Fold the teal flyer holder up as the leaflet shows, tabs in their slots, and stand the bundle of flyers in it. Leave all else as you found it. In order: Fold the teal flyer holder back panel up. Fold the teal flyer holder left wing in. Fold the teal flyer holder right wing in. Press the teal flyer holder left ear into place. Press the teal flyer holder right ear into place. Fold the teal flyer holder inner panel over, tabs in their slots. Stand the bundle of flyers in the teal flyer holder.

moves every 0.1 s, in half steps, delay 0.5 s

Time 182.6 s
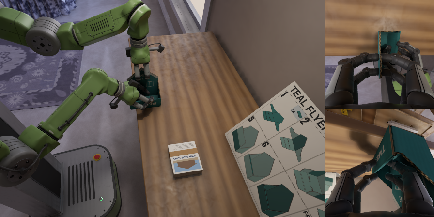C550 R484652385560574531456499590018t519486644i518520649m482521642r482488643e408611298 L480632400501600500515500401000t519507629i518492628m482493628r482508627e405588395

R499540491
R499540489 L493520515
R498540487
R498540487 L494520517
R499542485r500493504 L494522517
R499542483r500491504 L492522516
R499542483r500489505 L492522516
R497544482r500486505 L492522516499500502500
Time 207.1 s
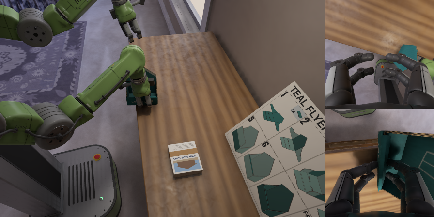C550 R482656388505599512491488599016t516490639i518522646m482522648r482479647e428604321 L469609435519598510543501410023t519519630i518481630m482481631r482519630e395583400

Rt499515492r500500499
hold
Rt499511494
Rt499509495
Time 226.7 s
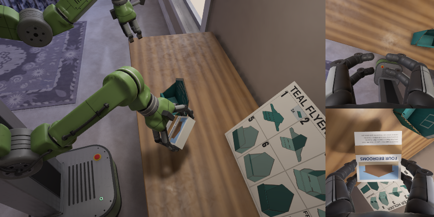C550 R514628335558581504544465582094t518443647i518553647m482553646r482443646e411609300 L470609435519598510543501410023t519519630i518481630m482481631r482519630e395583400

R493484534489480477500
R492486535489482477500
R492488535488482479500
R492488537488480479500
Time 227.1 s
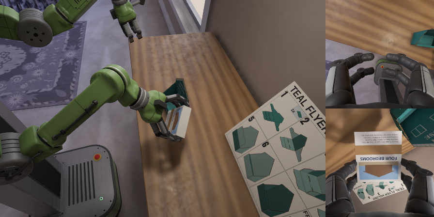C550 R512624341571570506524468592094t518443647i518553647m482553646r482443646e406610297 L470609435519598510543501410023t519519630i518481630m482481631r482519630e395583400

R491490539490480480500
R493492540490482480500
R492494542490484480500
R490496543489484482500
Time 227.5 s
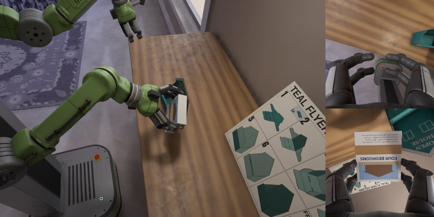C550 R511621349581558510506475597094t518443647i518553647m482553646r482443646e403610294 L470609435519598510543501410023t519519630i518481630m482481631r482519630e395583400

R489496547491484482500
R487500551490484484500
R487500557492486485500
R486500561494488487500
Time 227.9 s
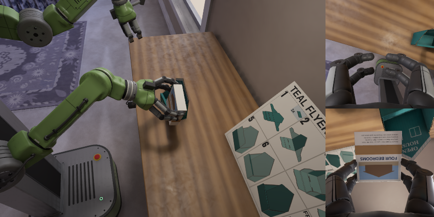C550 R510620359587546517489484598094t518443647i518553647m482553646r482443646e402611293 L470609435519598510543501410023t519519630i518481630m482481631r482519630e395583400

R489504553493488489500
R492508542495490490500
R499520529
R503532518
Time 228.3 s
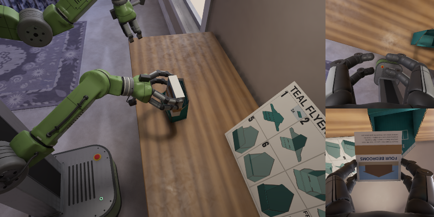C550 R508620370590537524477493597094t518443647i518553647m482553646r482443646e404611294 L470609435519598510543501410023t519519630i518481630m482481631r482519630e395583400

R502522507
hold
hold
hold
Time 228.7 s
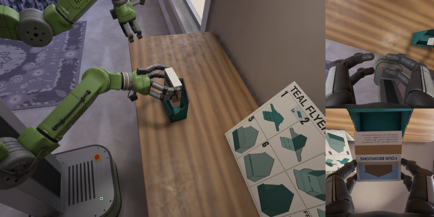C550 R507623380590532529470499595094t518443647i518553647m482553646r482443646e407612297 L470609435519598510543501410023t519519630i518481630m482481631r482519630e395583400

hold
R501506498
R501514498
R501520496
R501524496
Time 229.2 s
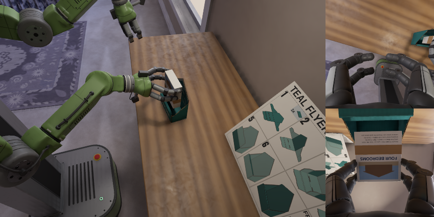C550 R507626381590532529470498595094t518443647i518553647m482553646r482443646e408612297 L470609435519598510543501410023t519519630i518481630m482481631r482519630e394583400

R499528497
R497530497
R498528499
R498528499
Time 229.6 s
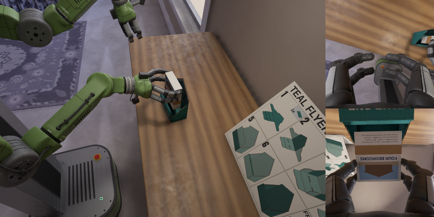C550 R508629381590532529470498595094t518443647i518553647m482553646r482443646e408612298 L470610435519598510543501410023t519519630i518481630m482481631r482519630e395583400

R498520499
R496516499
R496508499
hold
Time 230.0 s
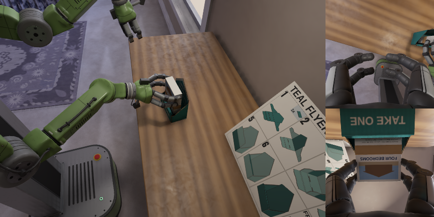C550 R508636381590532529470498595094t518443647i518553647m482553646r482443646e408613297 L470609435519598510543501410023t519519630i518481630m482481631r482519630e395583400

hold
hold
R501500498
R500504500
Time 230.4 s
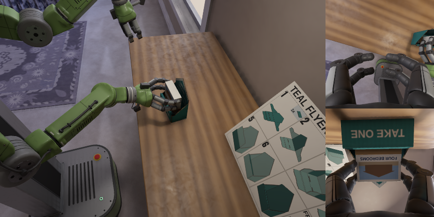C550 R507640381590532529470498595094t518443647i518553647m482553646r482443646e408613298 L470610435519598510543501410023t519519630i518481630m482481631r482519630e395583400

R498504499
R498502499
hold
R498500499
R497502497
R497502497
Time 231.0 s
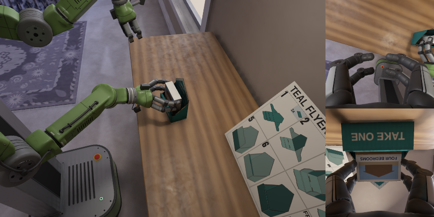C550 R508641381590532529470498595094t518443647i518553647m482553646r482443646e408613298 L470610435519598510543501410023t519519630i518481630m482481631r482519630e395583400

hold
R498500499
R498502499
R498502499
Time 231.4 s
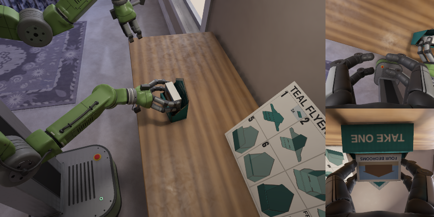C550 R508641381590532529470498595094t518443647i518553647m482553646r482443646e408613298 L470609435519598510543501410023t519519630i518481630m482481631r482519630e395583400

R499502497
R499504497
R498498499
hold
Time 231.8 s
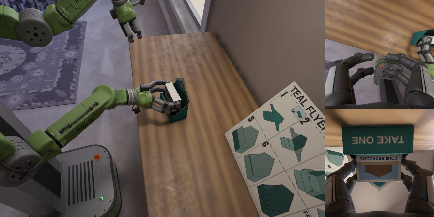C550 R507642381590532529470498595094t518443647i518553647m482553646r482443646e408613298 L470609435519598510543501410023t519519630i518481630m482481631r482519630e395583400

hold
hold
hold
hold
Rt500513501i500481500m500481500r500520501
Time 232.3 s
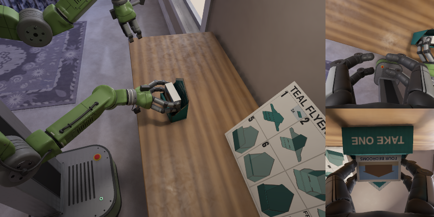C550 R507642381590532529470498595094t518443647i518553647m482552646r482443646e408613298 L470610435519598510543501410023t519519630i518481630m482481631r482519630e395583400

Rt500501500i500498500m500498500r500502500
Rt500499500i500501500m500501500r500499500
Rt500499500i500501500m500501500r500499500
Rt500498500i500502500m500502500r500499500
Rt500498500i500502500m500502500r500498500
Rt500493500i500509500m500510500r500492500
Rt500490499i500514500m500514500r500488500
Rr500492500
Rt500497500i500506500r500498500
hold
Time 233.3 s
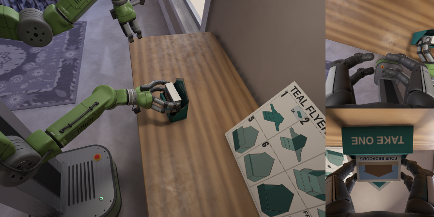C550 R507642381590532529470498595100t518440647i518556647m482556646r482440646e408613298 L470609435519598510543501410023t519519630i518481630m482481631r482519630e395583400

hold
hold
hold
hold
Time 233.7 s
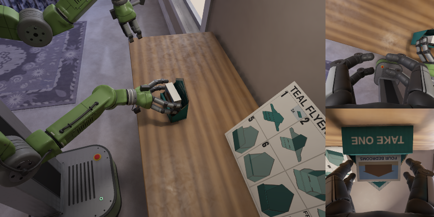C550 R507642381590532529470498595123t518430646i518569647m482569646r482429646e408613298 L470609435519598510543501410023t519519630i518481630m482481631r482519630e395583400

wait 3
R495498496
R485494493
R475490492
R468486489
R463484485
R460478482
R456472481
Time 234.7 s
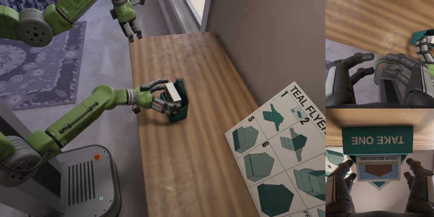C550 R507642381590532529470498595123t518431647i518569647m482570646r482431646e407613297 L470610435519598510543501410023t519519630i518481630m482481631r482519630e395583400

R453468478
R458464475499500502500
R467460472499500504500
R477458469497500508500
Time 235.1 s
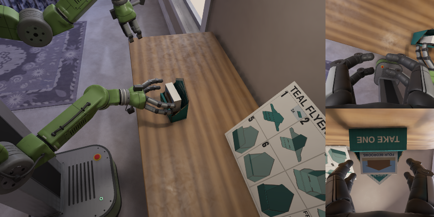C550 R500639378590532529470498595123t518431647i518569647m482570646r482431646e404612291 L470609435519598510543501410023t519519630i518481630m482481631r482519630e395583400

R482458465496500511500
R487458462496500513500
R494460460496500513500
R499462460496502511500
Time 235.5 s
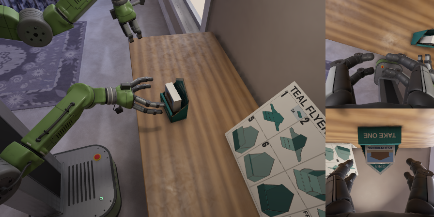C550 R490632373590533529470498595123t518431647i518569647m482570646r482431646e401610282 L470609435519598510543501410023t519519630i518481630m482481631r482519630e395583400

R501466460496502511500
R501470465497500509500
R503474472498500506500
R504482480499500504500
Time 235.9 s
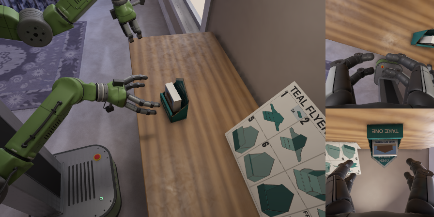C550 R487623365586542528470498595123t518431647i518569647m482570646r482431646e397608278 L470609435519598510543501410023t519519630i518481630m482481631r482519630e395583400

hold
R499498497
R498498499
hold
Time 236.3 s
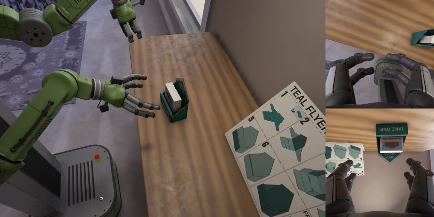C550 R487616357583549527470498595123t518431647i518569647m482570646r482431646e393606277 L470609435519598510543501410023t519519630i518481630m482481631r482519630e395583400

hold
hold
hold
hold
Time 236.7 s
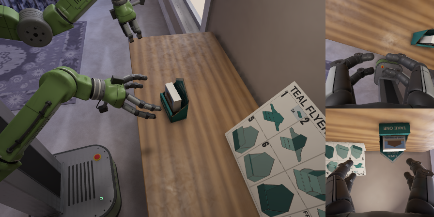C550 R488614355582551527470498595123t518431647i518569647m482570646r482431646e392606277 L470609435519598510543501410023t519519630i518481630m482481631r482519630e395583400

hold
hold
hold
hold
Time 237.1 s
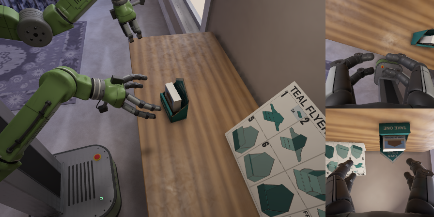C550 R488614355582551527470498595123t518431647i518569647m482570646r482431646e392606277 L470609435519598510543501410023t519519630i518481630m482481631r482519630e395583400

hold
hold
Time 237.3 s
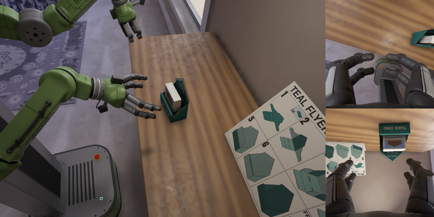C550 R488614355582551527470498595123t518431647i518569647m482570646r482431646e392606277 L470609435519598510543501410023t519519630i518481630m482481631r482519630e395583400

hold
hold
hold
hold
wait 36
done
